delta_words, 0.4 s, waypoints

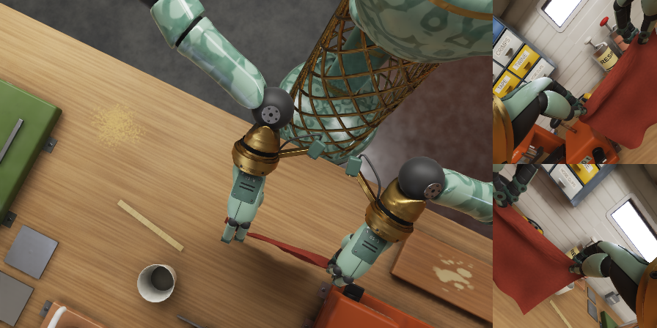R -14 723 -8, -14 93 -34, -34 -37 -87, 0, tips 14 48 102, 18 58 105, 3 57 104. L 128 719 -79, -20 92 -33, 47 38 79, 0, tips 17 -33 105, 16 -41 105, 4 -37 104. Camera 936, -1 99 11, 100 1 0

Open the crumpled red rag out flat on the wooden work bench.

R right 46 down 116 away 92 tipnear 6 ccw 1 tipleft 3t501507496i499493499m500500500 L right 43 down 115 away 89 tipnear 7 cw 1 tipleft 4t497484494i500510495m500503498
